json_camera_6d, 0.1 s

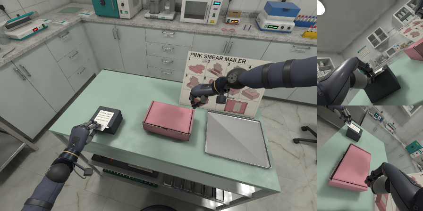R 173 2 663, -1 65 76, -85 -40 34, 0, tips 15 48 122, 24 49 125, 5 48 123, -10 43 56, -22 42 51. L -286 104 661, 20 -22 95, -14 96 25, 0, tips 15 -44 123, 24 -57 126, 6 -58 126, -10 -40 64, -21 -39 58. Base. Head 0 49. Camera 1515, 0 -66 -75
{"right": {"position": [0.173, 0.002, 0.663], "rotation": [-0.528, 0.642, -0.556, -0.849, -0.403, 0.340], "gripper": 0.000, "thumb": [0.015, 0.048, 0.122], "index": [0.024, 0.049, 0.125], "middle": [0.005, 0.048, 0.123], "ring": [-0.010, 0.043, 0.056], "little": [-0.022, 0.042, 0.051]}, "left": {"position": [-0.286, 0.104, 0.661], "rotation": [0.969, 0.186, -0.162, -0.142, 0.957, 0.251], "gripper": 0.000, "thumb": [0.015, -0.044, 0.123], "index": [0.024, -0.057, 0.126], "middle": [0.006, -0.058, 0.126], "ring": [-0.010, -0.040, 0.064], "little": [-0.021, -0.039, 0.058]}, "base": [0.000, 0.000, 0.000], "head": [0.002, 0.854]}

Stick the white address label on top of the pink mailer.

{"right": {"position": [0.172, 0.002, 0.664], "rotation": [-0.528, 0.642, -0.557, -0.849, -0.403, 0.341], "gripper": 0.000, "thumb": [0.021, 0.079, 0.101], "index": [0.018, 0.031, 0.115], "middle": [0.005, 0.033, 0.113], "ring": [-0.010, 0.043, 0.056], "little": [-0.021, 0.041, 0.051]}, "left": {"position": [-0.286, 0.103, 0.661], "rotation": [0.969, 0.185, -0.162, -0.142, 0.959, 0.245], "gripper": 0.000, "thumb": [0.017, -0.056, 0.118], "index": [0.022, -0.048, 0.122], "middle": [0.005, -0.047, 0.120], "ring": [-0.010, -0.040, 0.061], "little": [-0.020, -0.039, 0.056]}, "base": [0.000, 0.000, 0.000], "head": [0.003, 0.852]}
